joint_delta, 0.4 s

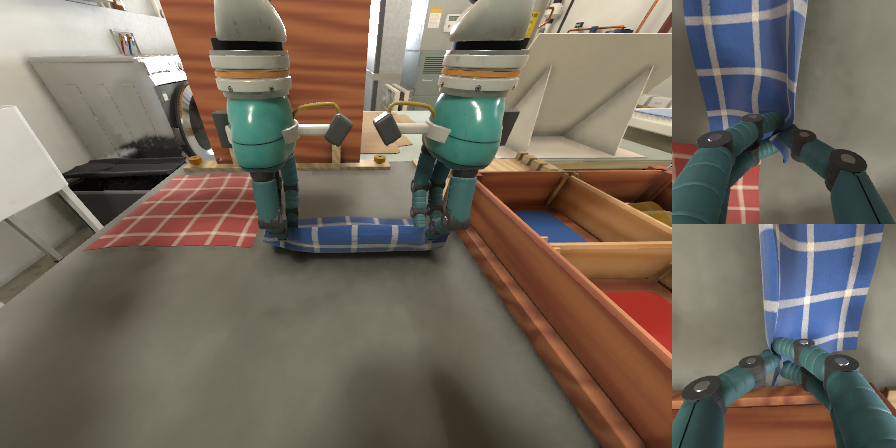R joints 82 51 -77 108 -99 81 -106, 420 -120 62, 0 0 -100, 100 2 0, 0, tips 0 -12 144, 12 -1 146, -12 3 144. L joints 97 44 -93 105 -91 70 -98, 415 69 62, -1 1 -100, -100 -2 1, 0, tips 0 4 146, 12 -8 147, -12 -9 144. Torso joints 474. Base. Head 0 38. Camera 194 0 239, 79 0 -62, 0 -100 0

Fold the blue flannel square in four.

R473505486547477490538500t500512495i500489494m500494497 L479496487546471488550500t500481489i500517492m500506498 B500500500
